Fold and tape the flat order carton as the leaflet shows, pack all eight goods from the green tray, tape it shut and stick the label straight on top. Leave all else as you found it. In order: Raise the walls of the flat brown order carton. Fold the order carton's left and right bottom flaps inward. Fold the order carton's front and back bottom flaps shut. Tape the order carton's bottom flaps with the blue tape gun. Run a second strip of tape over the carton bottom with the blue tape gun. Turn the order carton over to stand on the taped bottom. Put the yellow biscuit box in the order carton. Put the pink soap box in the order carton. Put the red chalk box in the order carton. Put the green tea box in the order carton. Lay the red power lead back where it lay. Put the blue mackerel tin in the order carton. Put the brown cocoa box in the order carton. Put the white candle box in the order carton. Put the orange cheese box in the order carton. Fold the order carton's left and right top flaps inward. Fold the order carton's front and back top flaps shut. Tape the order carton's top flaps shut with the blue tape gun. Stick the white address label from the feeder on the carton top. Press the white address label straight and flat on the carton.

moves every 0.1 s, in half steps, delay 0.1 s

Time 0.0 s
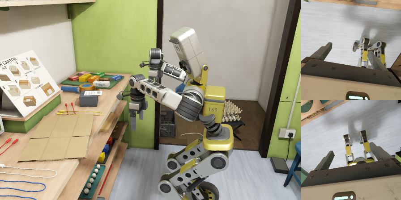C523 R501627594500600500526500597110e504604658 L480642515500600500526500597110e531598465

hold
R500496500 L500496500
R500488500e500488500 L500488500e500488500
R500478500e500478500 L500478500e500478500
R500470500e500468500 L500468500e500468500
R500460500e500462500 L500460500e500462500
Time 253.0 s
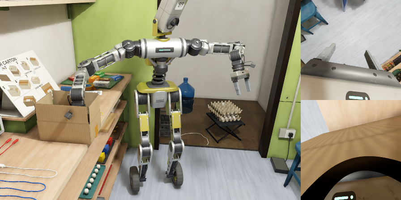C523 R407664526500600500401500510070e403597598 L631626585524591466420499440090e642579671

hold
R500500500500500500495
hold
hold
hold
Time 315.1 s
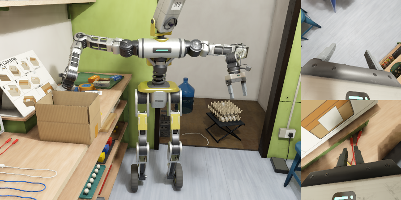C523 R355653611452584525548500588021e383566656 L618626569519591463412499452090e642579653

R497506505503490506500
R497508505503490506500
R498508503501492505500
R498508503502492504500
R500510504502492504500
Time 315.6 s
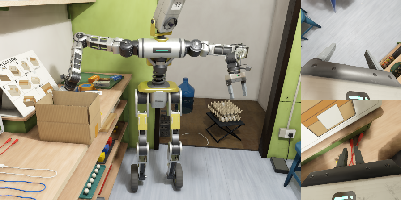C523 R354655612445581523539501592021e383565656 L618626569519591463412499452090e642579653

R498510503
R498510503502498501500
R496510502501498503500
R496510502
R496510502500498500500
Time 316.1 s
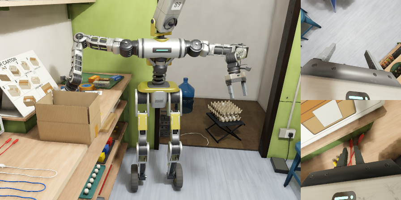C523 R353658613442579521535501594021e383566655 L618626569519591463412499452090e642579653

R496510502
R495510504
R494508503
R494508503
R494510503
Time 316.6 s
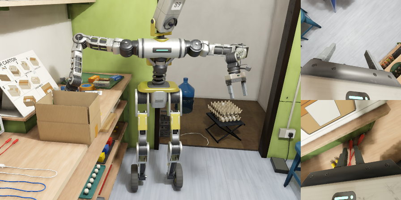C523 R352660614442579521534500594021e383567654 L618626569519591463412499452090e642579653

R495510501
R495508501
R492508502
R492508502
R495508501
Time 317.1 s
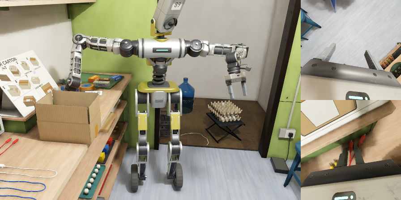C523 R350663615442579521534500594021e382567653 L618626569519591463412499452090e642579653

R495508501
R492508502
R492508502
R494508503
R495508501
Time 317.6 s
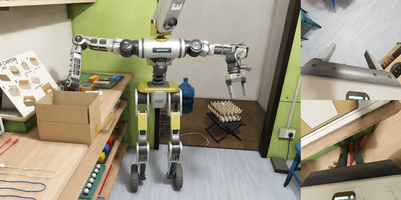C523 R348665615442579521534500594021e382568652 L618626569519591463412499452090e642579653

hold
R499502502
hold
hold
hold
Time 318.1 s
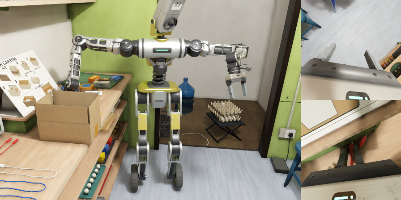C523 R347666616442579521534500594021e382569652 L618626569519591463412499452090e642579653

R497502501500500500497
hold
R500502500500500500497
hold
R501502498500500500497
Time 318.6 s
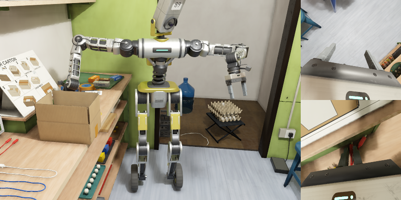C523 R347666616442579521535500594014e382569652 L618626569519591463412499452090e642579653

hold
R499500497498500499497
hold
hold
hold
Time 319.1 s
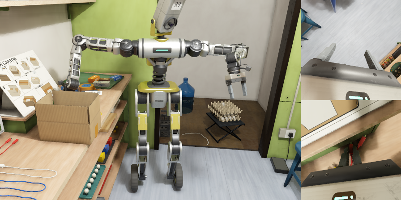C523 R347666616442579521535500594012e382569652 L618626569519591463412499452090e642579653

hold
R504496498
R512492495
R515488495
R517486494500500500497
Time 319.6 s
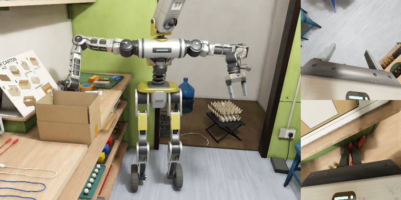C523 R349665615442579521535500594012e382568652 L618626569519591463412499452090e642579653

R516488496500502500500
R513492501499506497500
R515492506498512492500e501500514
R517492507495520488500
R518494513493526484500
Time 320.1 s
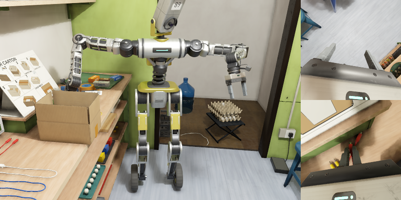C523 R353662615447582523541500591011e383567655 L618626569519591463412499452090e642580653

R519496515491530483500
R519498515488530484500
R519500515488528484500
R518502517490528485500
R518504517489528487500
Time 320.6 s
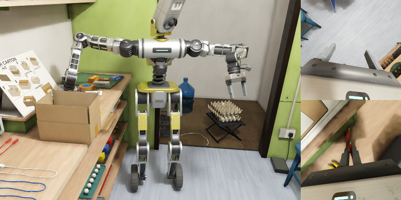C523 R358661619465590527562501579011e383565659 L618626569519591463412499452090e642580653

R516502516488526489500
R518502517487526490500
R517502519487524490500
R516504516490522490500
R513504514492520493500
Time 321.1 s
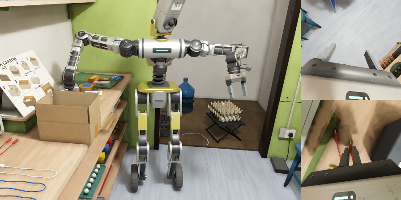C523 R363662623481596523579501561011e385563664 L618626569519591463412499452090e642580653

R511506513494516494500
R510510510494514494500
R507518508495512497500
R505520507497508498500
R506518506498506499500
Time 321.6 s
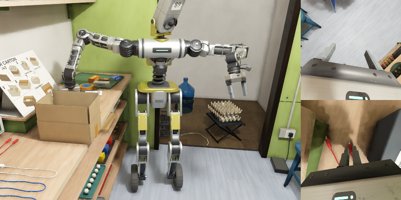C523 R366665627490598519588500547011e385562667 L618626569519591463412499452090e642580653

R502512504
R501506503500500500507
R501504503
hold
hold
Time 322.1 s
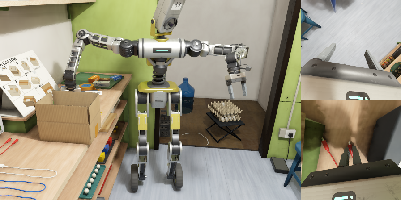C523 R366667627490598518589500545011e385562666 L618626569519591463412499452090e642580653

hold
R501502503500500500515
R499502502500500500511
hold
hold
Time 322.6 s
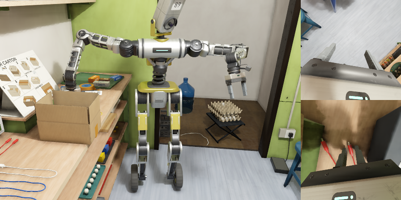C523 R366667627490598518589500545022e385562666 L618626569519591463412499452090e642580653

hold
hold
R501492498e501504510
R505480496
R506474494
R504472493
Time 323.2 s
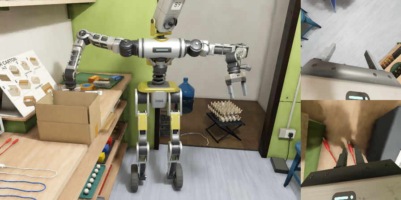C523 R367663626490598518589501546022e386562669 L618626569519591463412499452090e642579653

R501478491
R499488490503498499500
R494496490505492503500
R488500489510486506500
R485500487514480508500
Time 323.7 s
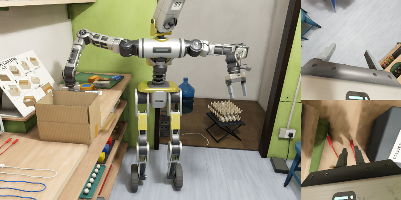C523 R366660624488597521587500549022e386562668 L618626569519591463412499452090e642579653

R480498486516476512500
R477498487518474513500
R477498487516474512500
R479500488515478513500
R479500488514480512500
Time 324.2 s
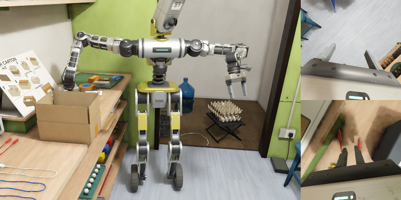C523 R361660621472591531574500567022e384564660 L618626569519591463412499452090e642579653

R481502489512480511500
R480504491509482512500
R482508492507484511500
R483508493508484509500
R485508494508486509500
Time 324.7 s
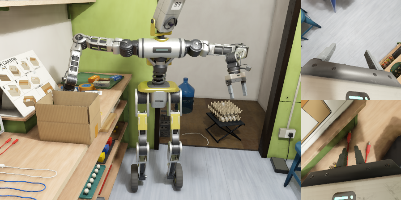C523 R355661618456583533560500580022e382568653 L618626569519591463412499452090e642579653

R487508495507488508500
R490506497503492506500
R497502498501496503500
hold
hold
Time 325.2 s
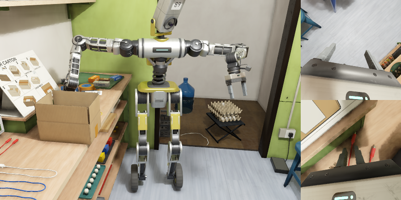C523 R353662617450580533555500584022e382569651 L618626569519591463412499452090e642579653

hold
R499502502
R496506502
R493508505
R493510505
R495510504
R495508504
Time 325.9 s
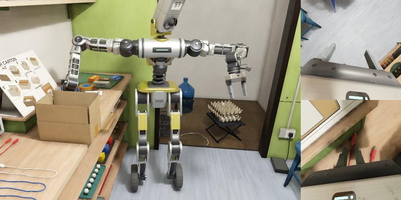C523 R352664618450580533555500584022e382570651 L618626569519591463412499452090e642579653

R494508503
R495510501
R497508501
hold
R499500502
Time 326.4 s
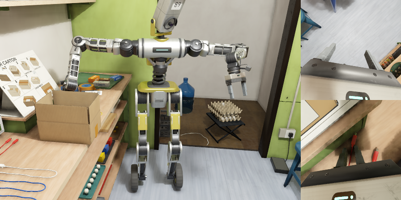C523 R350666618450580533555500584022e382570650 L618626569519591463412499452090e642579653

hold
hold
R500500500500500500497
hold
R500500500500500500497
hold
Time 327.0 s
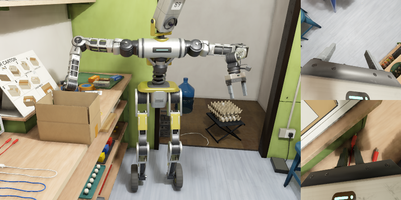C523 R350666619450580533555500584016e382570650 L618626569519591463412499452090e642579653

R500500500500500500497
hold
R500500500500500500497
hold
R500500500500500500497
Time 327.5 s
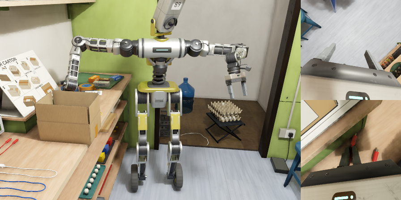C523 R350666619450580533555500584010e382570650 L618626569519591463412499452090e642579653

hold
R500500500500500500497
hold
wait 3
R500500500500500500508
hold
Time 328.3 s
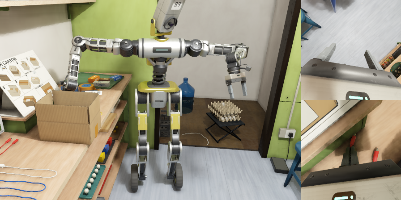C523 R350666619450580533555500584003e382570650 L618626569519591463412499452090e642579653

hold
hold
hold
R507498500
R514496496
R516496496
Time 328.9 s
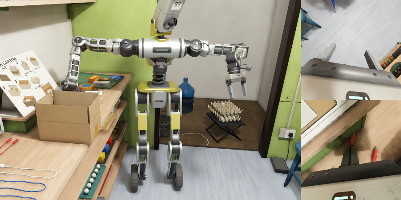C523 R351666619450580533555500584003e382570650 L618626569519591463412499452090e642579653

R516498496
R515500497498502499500
R515500497496506495500
R514500499492512493500
R513502501490516490500
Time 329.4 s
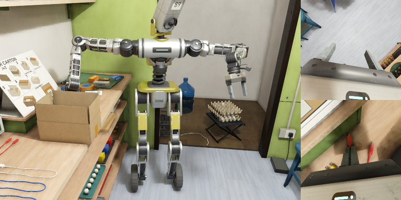C523 R356666618453582533557500582003e382570650 L618626569519591463412499452090e642579653

R512502500489518487500
R512502500487520486500
R511502502486522485500
R510502503486524485500
R507502504487520486500
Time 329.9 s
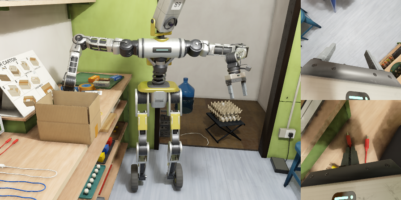C523 R359666618470591530572501569003e382568653 L618626569519591463412499452090e642579653

R506502501490516490500
R502502501494510494500
hold
hold
hold
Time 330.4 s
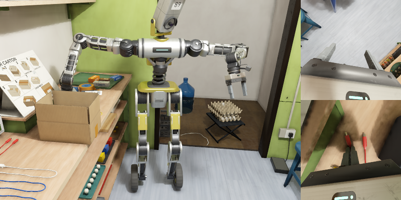C523 R360667618479594526579500562003e383567656 L618626569519591463412499452090e642579653

hold
hold
hold
hold
R501502503500500500517
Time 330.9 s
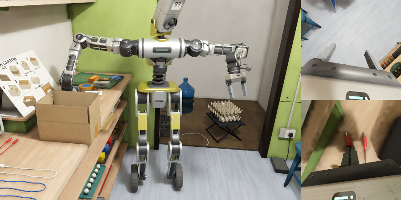C523 R360667618479594527579500562003e383567656 L618626569519591463412499452090e642579653

hold
R500500500
hold
hold
hold
R501490498
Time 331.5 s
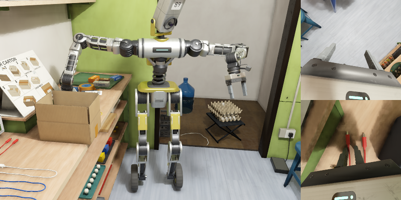C523 R360667618479594527579500562020e383567656 L618626569519591463412499452090e642579653

R504472493e503498515
R509450489
R510434487
R507426488
R507424488
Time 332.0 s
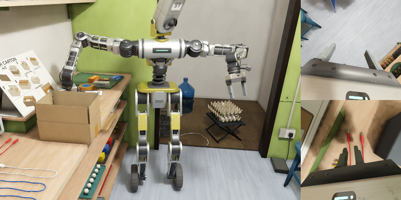C523 R361657616479594526579501562020e384564660 L618626569519591463412499452090e642580653

R507428492
R503440495
R502462497
R500484500
hold
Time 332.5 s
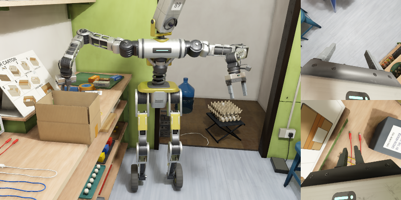C523 R363639614479594526579501562020e386560666 L618626569519591463412499452090e642580653

R500500500
Re497508501
hold
hold
hold
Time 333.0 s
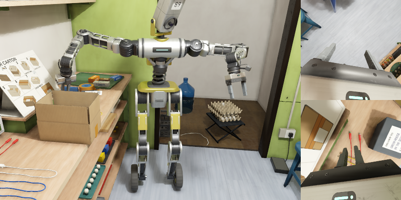C523 R363639614479594527579500562020e385561666 L618626569519591463412499452090e642579653

R501492498501492498540
R504482498500484496540
R505476499499480495540
R506474497499478495523
R506472497500476493500
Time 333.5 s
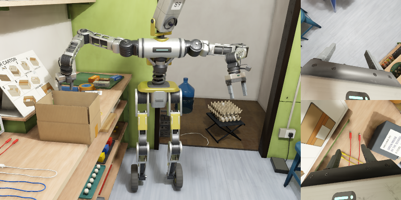C523 R363636614479595524572499569062e386560668 L618626569519591463412499452090e642579653

R509472496500472493500
R511470497500470493500
R512470495500470493500
R512472495500470493500
R512472495500468493500
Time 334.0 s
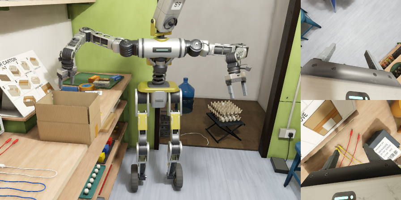C523 R366627613479596517549495587076e388558673 L618626569519591463412499452090e642579653

R515474495499466490500
R517476494499466490500
R516478496500466493500
R518478497500466493500e504506514
R520478498499466490500
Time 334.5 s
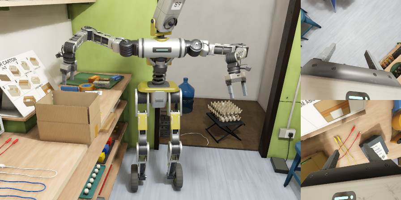C523 R370621612482598511521493598076e390557676 L618626569519591463412499452090e642579653

R522480499499466490500
R523480500501464491500
R525480501501466491500
R526482503499466490500
R526484503498466492500
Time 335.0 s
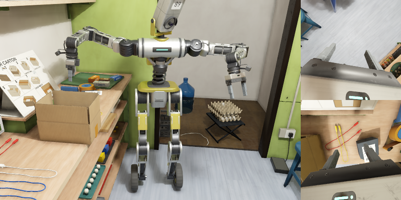C523 R377615611489599505484493599076e391558681 L618626569519591463412499452090e642579653

R526486503500468493500
R528488504500470493500
R526490503501472491500
R523490504500472493500e502512508
R523492504500474493500
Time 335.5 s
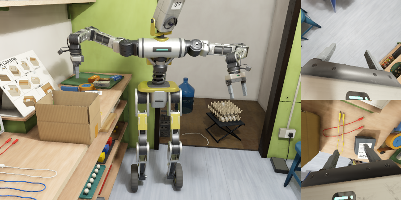C523 R383611612494600502458496591076e393559683 L618626569519591463412499452090e642579653

R523494504500476493500
R520496505500480493500
R516498505500482496500
R511498502 L500500500
hold
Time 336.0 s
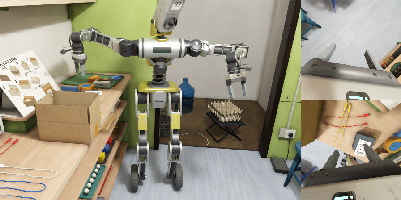C523 R389610613500600500438500579076e393561685 L618626569519591463412499452090e642579653

hold
hold
B503500496
B512500485
B525499470
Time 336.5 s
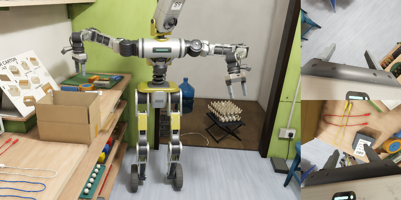C523 R389610614500600500440500580076e394561685 L617626566519591462411499454090e642579648

R499502497 L499502495 B537498455
R498502499 B547498443
L498500496 B554497435
B557497431
B557496431
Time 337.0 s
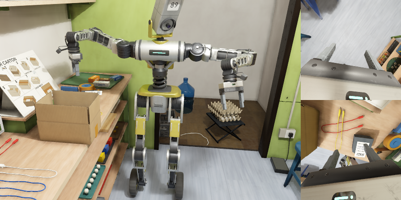C523 R381610616500600500456500590076e399561685 L595626524511591460404499471090e637580607

B554497435
B547497442
B538498452
B527499466
L502498504 B514500482
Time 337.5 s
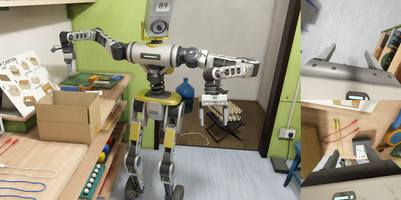C523 R372610619500600501477500597076e405561683 L561626483502591458400499493090e619580552

R502500501 B504500492
R502500501 L504498505 B499500488
B499500474
L498502499 B500500459
R499500502 B500500446
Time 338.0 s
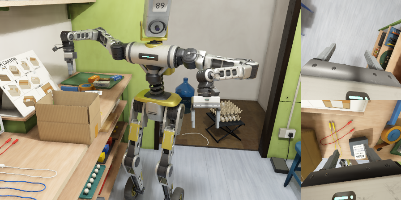C523 R372610627500600501484500599076e408561686 L551626478499591458400499500090e613579541

L498500499 B500500437
B501500431
R500500500 B501500428
R500500500 L498500499 B500500428
B500500431
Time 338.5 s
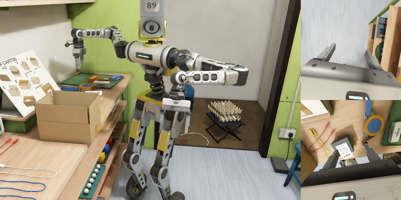C523 R379610659500600500509500600076e429561707 L515626470489591460403499525090e592580517

B500500436
B500500444
B500500455
L502500501 B500500468
R499500497 B500500483
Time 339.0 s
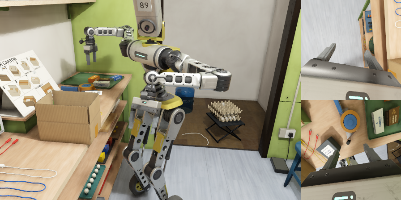C523 R392610685500600500530500595076e452561721 L484626471480591463411499545090e568580499

L503500499
R499500497 L503500499
hold
hold
hold
R503506511500496500500
